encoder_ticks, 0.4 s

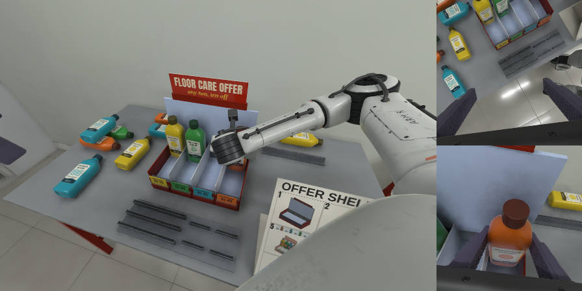R joints 86 49 -108 121 35 -101 122, 497 -334 163, 52 -55 -65, -72 -69 0, 70. L joints 113 38 -77 88 112 -102 -9, 469 139 438, 10 -24 -97, -92 -38 0, 128. Torso joints 396. Base. Head -30 43. Camera 142 -42 590, 63 -37 -68, -50 -87 0
3028,2609,822,3429,2446,900,3439,70,3338,2475,1169,3051,3325,890,1945,128,396,0,0,2048,1706,2538

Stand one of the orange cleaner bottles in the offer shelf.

3021,2606,821,3432,2439,896,3447,60,3339,2476,1169,3053,3325,890,1945,128,396,0,0,2048,1706,2538
